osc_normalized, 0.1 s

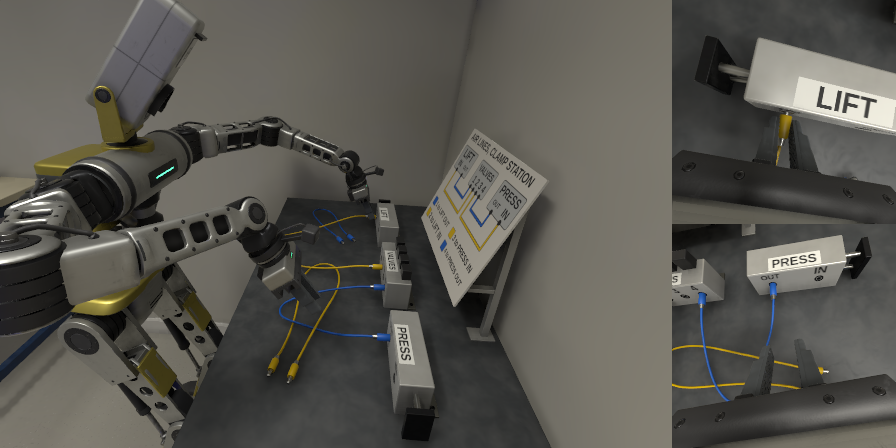R 478 -197 147, 55 9 -83, 16 -99 0, 28. L 597 416 49, 44 2 -90, 3 -100 0, 14. Base. Camera 547 -722 581, -6 89 -45, 99 9 5

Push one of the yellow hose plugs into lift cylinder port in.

[0.000, 0.000, 0.000, 0.000, 0.000, 0.000, 0.50, 0.014, 0.005, -0.001, 0.000, 0.000, 0.000, 1.00, 0.000, 0.000, 0.000]
